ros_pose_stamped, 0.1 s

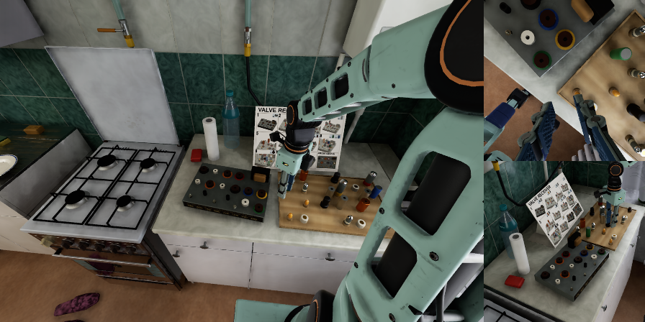R 418 39 196, 0 0 -100, 84 -55 0, 31. Base. Camera 2 143 711, 72 7 -69, 10 -100 0
pose: {position: {x: 0.4182, y: 0.0388, z: 0.1961}, orientation: {x: -0.880, y: -0.475, z: -0.001, w: 0.000}}
gripper: {position: 0.0314}
base: {forward: 0.0000, left: 0.0000, turn_left: 0.000}

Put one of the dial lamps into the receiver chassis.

pose: {position: {x: 0.4185, y: 0.0258, z: 0.1731}, orientation: {x: -0.840, y: -0.542, z: -0.001, w: 0.000}}
base: {forward: -0.0002, left: 0.0000, turn_left: 0.000}
